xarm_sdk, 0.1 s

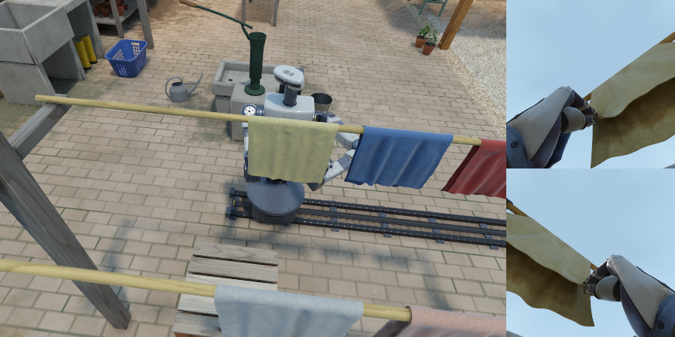R 679 -136 1211, 82 0 57, -57 0 82, 0, tips 15 43 125, 22 52 126, 5 49 126, -13 47 122, -28 49 109. L 686 118 1222, 82 0 57, 57 0 -82, 0, tips 16 -44 125, 22 -53 126, 5 -50 127, -12 -47 122, -28 -49 109. Base. Camera 1550 -95 2065, -69 -4 -72, -11 99 4
right.set_servo_cartesian([679.4, -136.4, 1210.9, 55.1, 0.1, 89.8])
right.set_gripper_position(0)
right.move_thumb(15.3, 43.1, 125.4)
right.move_index(22.1, 52.2, 126.2)
right.move_middle(5.1, 48.9, 126.2)
right.move_ring(-12.5, 46.7, 121.9)
right.move_little(-28.1, 49.0, 109.4)
left.set_servo_cartesian([685.5, 118.4, 1222.3, -55.1, 0.0, -90.1])
left.set_gripper_position(0)
left.move_thumb(15.5, -43.6, 125.4)
left.move_index(21.7, -53.1, 126.5)
left.move_middle(4.8, -49.9, 126.6)
left.move_ring(-12.5, -46.9, 122.0)
left.move_little(-27.6, -49.0, 109.4)
base.move(0.0, 0.0, 0.0)

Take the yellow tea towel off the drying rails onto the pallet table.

right.set_servo_cartesian([666.9, -135.8, 1212.1, 58.6, 0.3, 91.8])
right.move_thumb(21.2, 87.9, 99.9)
right.move_index(18.0, 26.1, 113.4)
right.move_middle(5.0, 35.3, 118.5)
right.move_ring(-12.5, 46.6, 121.9)
right.move_little(-27.6, 49.4, 109.4)
left.set_servo_cartesian([672.0, 118.3, 1223.6, -58.2, 0.2, -90.1])
left.move_thumb(20.9, -88.7, 99.8)
left.move_index(18.3, -25.5, 113.1)
left.move_middle(5.0, -35.2, 118.1)
left.move_ring(-12.5, -47.4, 122.0)
left.move_little(-27.7, -49.4, 109.4)
base.move(0.0, 0.1, 0.0)
